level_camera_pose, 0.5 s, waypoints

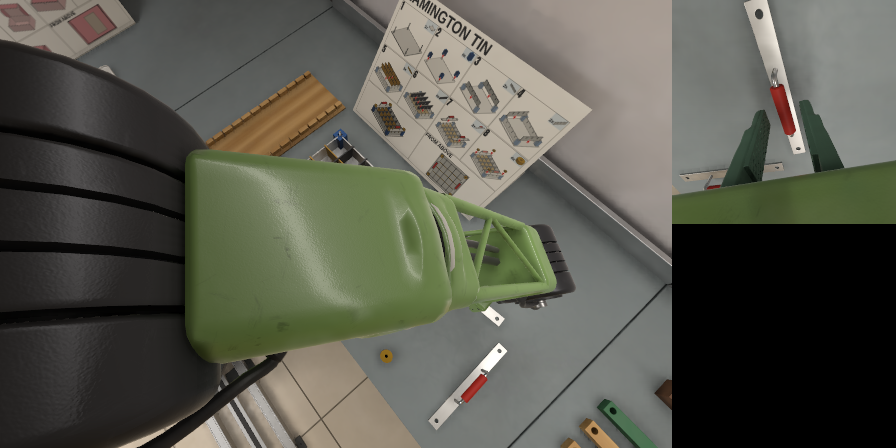R 220 658 72, 0 100 0, 69 0 73, 36. Base. Camera 1556, -7 95 31, 100 7 0
R555665268500600500569500573036 B500500500

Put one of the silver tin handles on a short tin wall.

R555670268500600500569500573036
